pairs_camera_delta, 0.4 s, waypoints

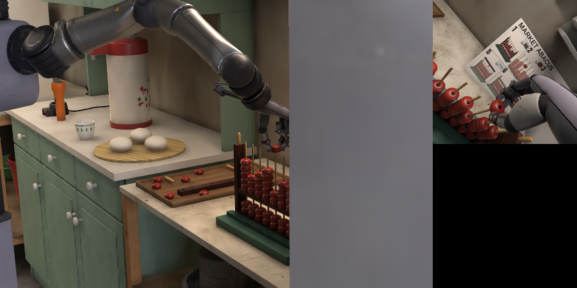R 128 4 1559, 3 97 25, 88 -15 45, 18, tips 13 24 104, 20 55 105, 5 53 105, -9 36 47. Base. Camera 628, -3 -97 -25

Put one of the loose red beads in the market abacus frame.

position x=+1 y=+12 z=+4 grip=-15 thumb thumb_x=+1 thumb_y=+11 thumb_z=-3 index index_x=-1 index_y=-8 index_z=-2 middle middle_x=+0 middle_y=-3 middle_z=-2 ring ring_x=+0 ring_y=+0 ring_z=+0 | base forward=+0 left=+0 turn_left=+0.0
